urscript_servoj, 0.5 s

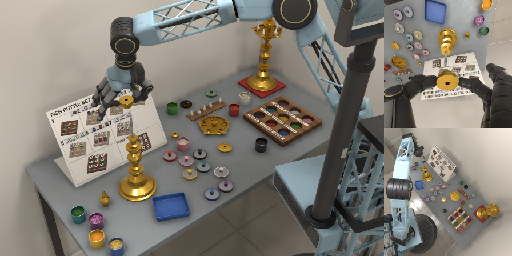R joints -45 30 28 81 -27 69 -17, 449 647 390, 23 2 -97, -8 100 0, 41, tips 0 -34 158, 30 95 176, 0 30 160, -30 95 176. Torso joints 459. Base. Camera -792 842 1284, 74 -25 -63, -32 -95 0
servoj([-0.7767, 0.5175, 0.4880, 1.4097, -0.4797, 1.1978, -0.2887])
rq_move(186)
set_thumb([0.000, -0.034, 0.158])
set_index([0.030, 0.095, 0.176])
set_middle([0.000, 0.030, 0.160])
set_ring([-0.030, 0.095, 0.176])
set_torso([0.459])
set_base([0.000, 0.000, 0.0000])

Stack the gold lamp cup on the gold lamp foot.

servoj([-0.7595, 0.4975, 0.4934, 1.4513, -0.4693, 1.1676, -0.2959])
rq_move(210)
set_thumb([0.000, -0.025, 0.154])
set_index([0.030, 0.094, 0.176])
set_middle([0.000, 0.015, 0.154])
set_base([0.000, 0.000, -0.0001])
